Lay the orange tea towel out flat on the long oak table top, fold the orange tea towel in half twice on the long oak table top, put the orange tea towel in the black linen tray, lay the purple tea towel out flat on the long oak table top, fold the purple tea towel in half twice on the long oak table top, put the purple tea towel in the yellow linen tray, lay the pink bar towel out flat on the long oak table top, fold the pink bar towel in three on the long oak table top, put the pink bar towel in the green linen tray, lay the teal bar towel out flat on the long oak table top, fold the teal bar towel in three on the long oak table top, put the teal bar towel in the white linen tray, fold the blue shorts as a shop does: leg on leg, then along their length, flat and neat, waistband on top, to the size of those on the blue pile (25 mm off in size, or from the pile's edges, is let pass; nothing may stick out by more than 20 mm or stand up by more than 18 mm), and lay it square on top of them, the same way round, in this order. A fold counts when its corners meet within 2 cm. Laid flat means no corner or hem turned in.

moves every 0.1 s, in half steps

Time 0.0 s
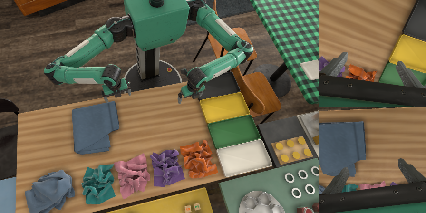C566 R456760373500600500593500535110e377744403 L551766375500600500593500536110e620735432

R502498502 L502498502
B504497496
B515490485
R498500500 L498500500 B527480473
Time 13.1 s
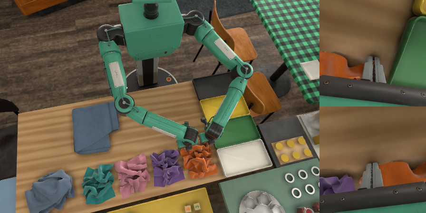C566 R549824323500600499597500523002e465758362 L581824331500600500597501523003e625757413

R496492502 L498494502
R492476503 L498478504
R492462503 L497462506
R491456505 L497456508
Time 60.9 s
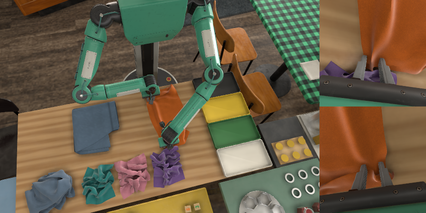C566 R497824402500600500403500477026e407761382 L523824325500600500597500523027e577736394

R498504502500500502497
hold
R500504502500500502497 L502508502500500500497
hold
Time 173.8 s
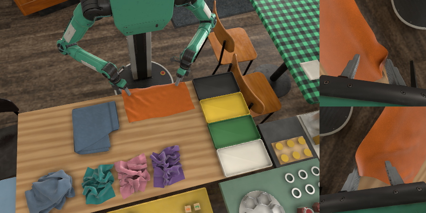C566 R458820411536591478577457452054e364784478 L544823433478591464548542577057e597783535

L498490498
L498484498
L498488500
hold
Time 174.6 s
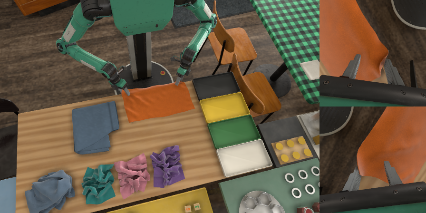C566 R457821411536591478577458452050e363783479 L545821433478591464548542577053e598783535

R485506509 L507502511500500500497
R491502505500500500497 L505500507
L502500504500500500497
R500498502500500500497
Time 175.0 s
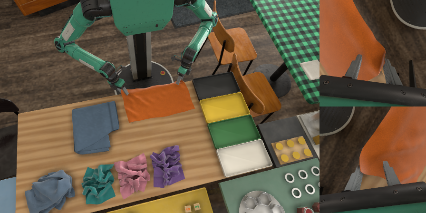C566 R455822412536591478577458452045e361781480 L546822434478591464548542577047e599782537

L500498502500500500497
R498498502500500500497
L500498500500500500497
R500500502498500500497
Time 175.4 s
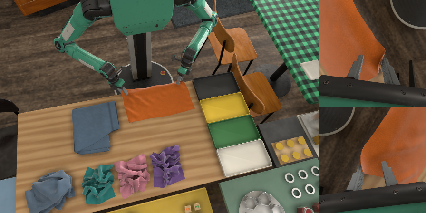C566 R455822412536591478577458452039e361781480 L546822434478591464548542577041e599782537

L498498502498500500497
R500498502500500500497
L500500502500500500497
R500498502500500500497 L500500502
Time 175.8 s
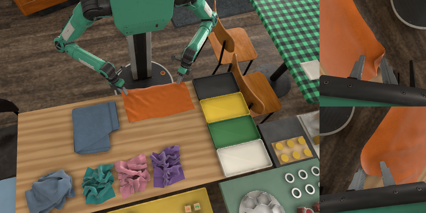C566 R455822412536590478577457452033e361781480 L546822434478591464548542577035e599782537

L500498502500500500497
R500500502500500500497 L500498502
L500498502500500500497
Le494504503
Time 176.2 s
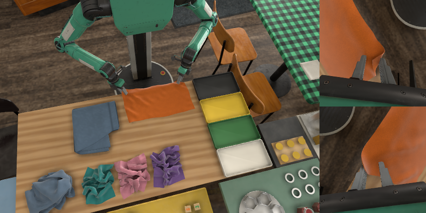C566 R455822412536591478577458452027e361781480 L546822434478591464548542577029e599782537

L500498502500500500497
hold
hold
R487498509500500500503 L507500513
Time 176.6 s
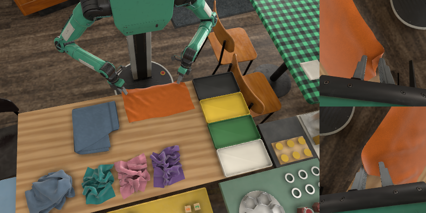C566 R455822412536591478577458452027e361781480 L546822434478591464548542577026e598782537

R474500518 L516500526
R470498523e473472526 L519498534
R470498523500500500497 L519498534
R468500519 L519500532
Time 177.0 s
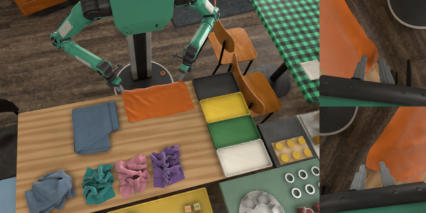C566 R449822416536591478577458452027e355775485 L549822441478591464548542577026e602776544

R470500517 L517500528
R483500510 L510500517
hold
R498500500
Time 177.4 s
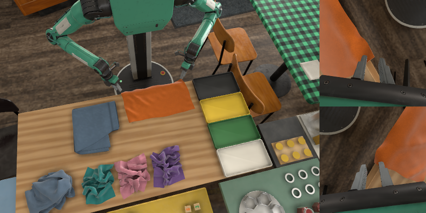C566 R445822419536591478577457452027e351771487 L552822444478591464548542577026e605772547

R498498500500500502503 L500500502
hold
R500498502500500500497
hold
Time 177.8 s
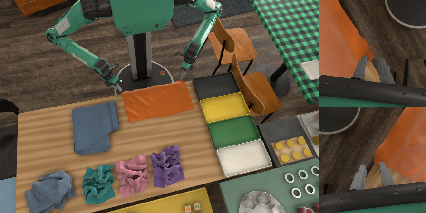C566 R445822418536591478577458452029e351771487 L552822444478591464548542577026e605772547

hold
hold
hold
R500476504500500500493 L500476504500500500493
R497452506 L501452506
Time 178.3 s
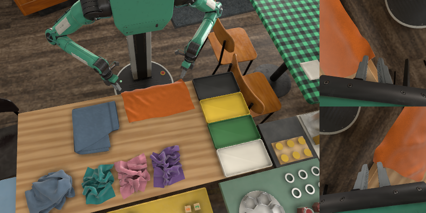C566 R445819419536591478577458452020e351771486 L552819445478591464548542577019e605771547

R493440507498500500493 L503440506500500500493e514488497
R496444504500498502500 L504444502500502498500
R505458488503490508495 L503458486507510493495
R515476469506482517500e529538414 L507474467513518487500
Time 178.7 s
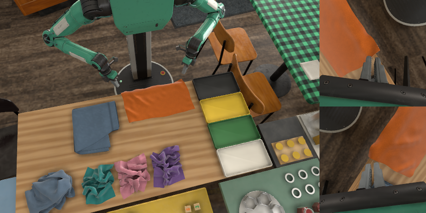C566 R445808418533592480581462456006e349769480 L553808443480592468553538576007e609770543

R520484456508478521497e544548396 L509480453517522486497
R523484454508476523500e551542390 L509482453518522484500
R520480458508476523500 L507482454518524484500
R520478462508476523500e549512388 L506480456518524484500e514508381
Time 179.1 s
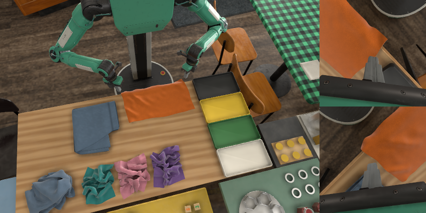C566 R449805408519598491593479469000e359778458 L554805433487598483569521569000e612777519

R518478462508478523500e541494386 L507478454518522484500e520492381
R518480458508478521500e539484385 L507480454516522483500e520482383
R518480458508478521500e539478391 L507480454516524485500e517476387
R518480458506476521500e538472399 L509480453516524485500e514470395
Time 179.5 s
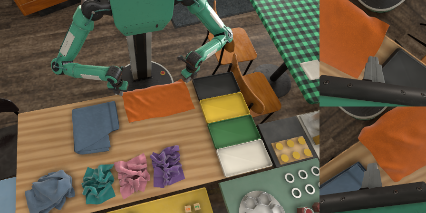C566 R453801399504600498599496485000e367775434 L556801422497600497581504558000e616774494

R525486448505472513500e533462407 L510488443511526491500e519458407
R538496439502470504500e529456414 L509498433504528496500e524450422
R544502436500470500500e530452421 L511502427500530500500e523446430
R546504436500470498500e537464431 L511500427498532502500e512458439
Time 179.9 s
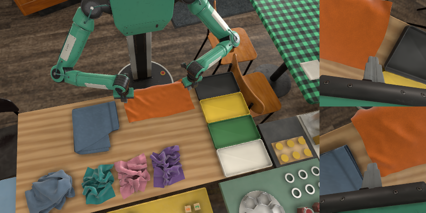C566 R461801385499600500600501507000e374766415 L558801407501600500592499539000e620764476

R547502434500470498500 L511498427498532502500
R544502438498472500500 L509496433500528500500
R528500463498482500500 L506496458500518500500
R509500489 L501498486
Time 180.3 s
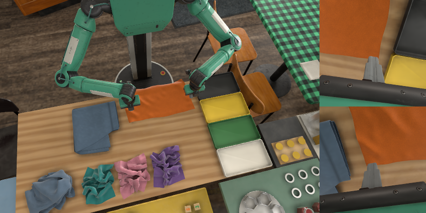C566 R469802374499600500597501523000e383763405 L560801395500600501597500523000e619760466

hold
R498496504
hold
hold
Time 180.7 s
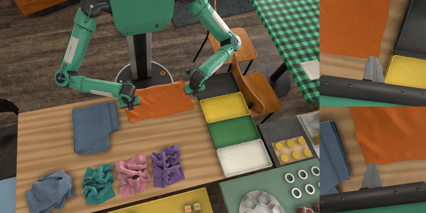C566 R469801375500600500597500523000e383763406 L560800396500600500597500523000e619760466

R497520474 L512522483
R495540449 L524542464
R496552439500500498500 L528554457
R499550446 L526552460
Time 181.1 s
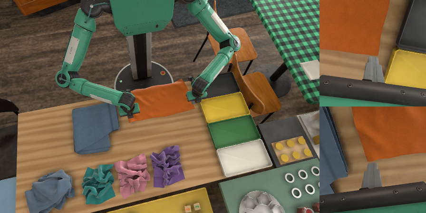C566 R468810364500600500597500523000e384763405 L565810388500600501597500523000e618761465

R499530468 L516532477
L507508495
hold
R500498504
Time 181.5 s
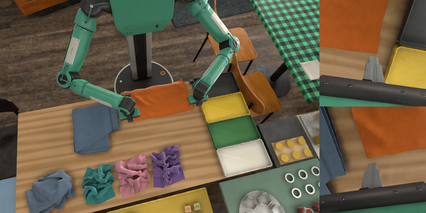C566 R468813361500600500597500523000e385763404 L566812386500600500597500523000e617761464

hold
hold
R493524513e499514514 L499524506
R486544523 L501546512
